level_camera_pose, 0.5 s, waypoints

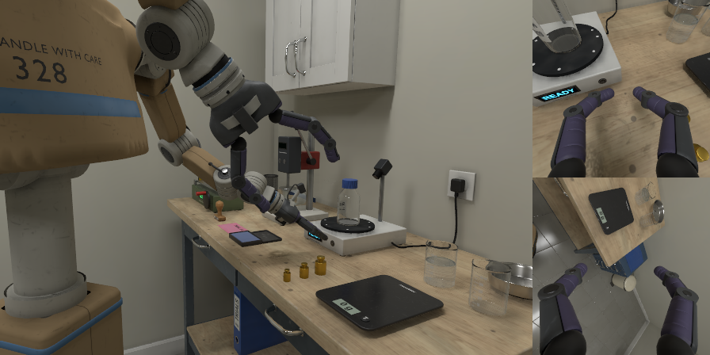R 41 74 490, 60 74 31, 79 -61 -6, 99, tips 0 -58 146, 0 57 147. L 154 305 983, 81 57 14, 18 0 -98, 26, tips 0 25 145, 0 -18 145. Camera 380, 0 15 99, 100 -1 0
R510519372560574531579439494099t500500500i500500500 L539576496581557514518500402026t500500500i500500500

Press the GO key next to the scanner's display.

R510519372560574531579439494100 L539581496578561515519500402030t500498501i500495501
